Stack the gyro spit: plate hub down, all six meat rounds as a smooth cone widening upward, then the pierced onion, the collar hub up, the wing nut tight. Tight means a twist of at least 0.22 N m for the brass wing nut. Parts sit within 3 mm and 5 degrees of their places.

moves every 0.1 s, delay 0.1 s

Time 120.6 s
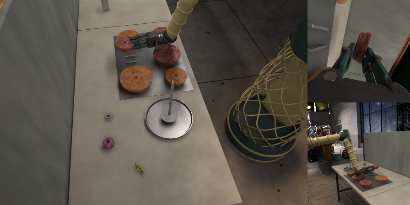C555 R470708506404501472500400500030e559598485

R515480470500499499500
R520476463500499499500e512469478
R523474459501499499500e514466478
R526473458
R526473459500499499500
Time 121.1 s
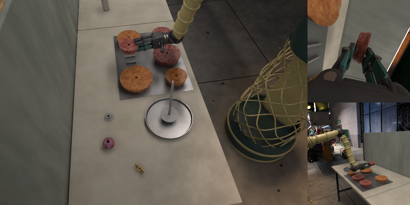C555 R479698489404503471497400499030e565584475

R526473461500498499500
R526471460500498499500
R525471459
R523470459501499499500e526467478
R523470457501498499500e528465480
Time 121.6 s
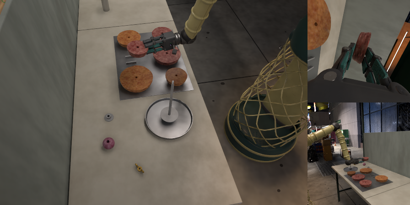C555 R493683468405506469494400498030e577565460

R522471458500498499500
R522472458500499499500
R522473458500499499500
R523474458500499499500e533473481
R526474459500498499500e533473484
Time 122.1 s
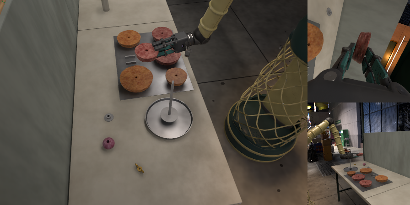C555 R505668445406510467491401496030e594548448

R527475460500498499500e535474484
R527479459501499499500e527476495
R525483457501499499500e519478504
R524488456500498499500e511483508
R524493455500498499500e507489506
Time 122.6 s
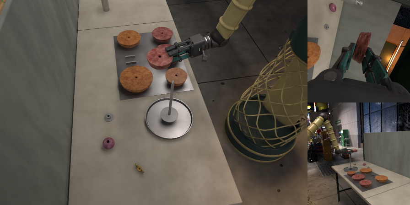C555 R520656422407514466487401495030e610534443

R522499459500498499500e508496496
R520504466500498499500e501502496
R515505474e491503506
R508503484e492503505
R503502493e497502501
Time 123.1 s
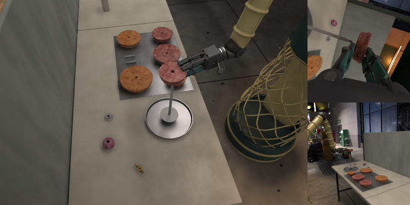C555 R531656401408516464485401494030e612532444

hold
hold
hold
hold
hold
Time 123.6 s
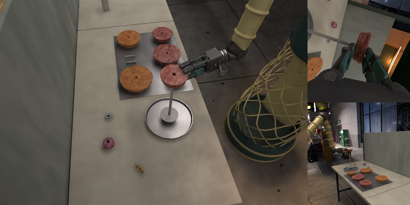C555 R532657399408516464485401494030e611532445

R501501500500500500500
R500503500
R499505501500500500500
R500505501
R501505501500500500500
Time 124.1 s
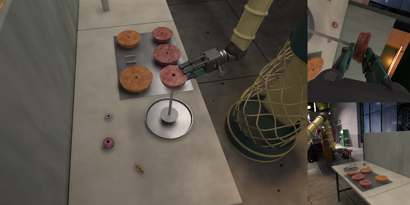C555 R532658400408517464484401493030e610533444

R501505500
R500505500
R500505501
R500503501
hold
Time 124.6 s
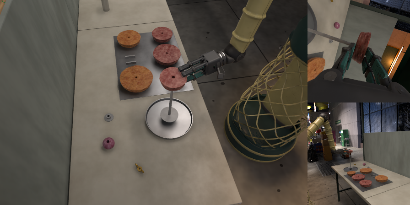C555 R531661400408518464484402493030e609536443

hold
R501508500
R501518501
R501527500e485523491
R501535500e481530490
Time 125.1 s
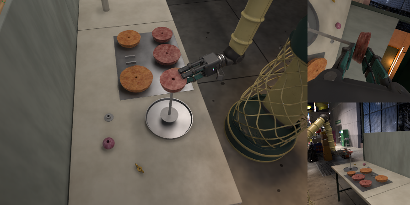C555 R532665400408518464484402493030e607539441

R501542500e480537486
R502547500e481542484
R501551499e481548483
R500551499e482548486
R500550500e483547489
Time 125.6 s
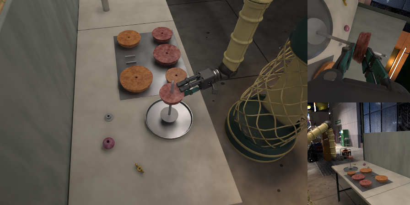C555 R532689400408517464484402493030e596560434

R500548500e486545491
R501543499e489542492
R501536499500500499515e492536494
R500527499500500499505e494526497
R500519499e496519498
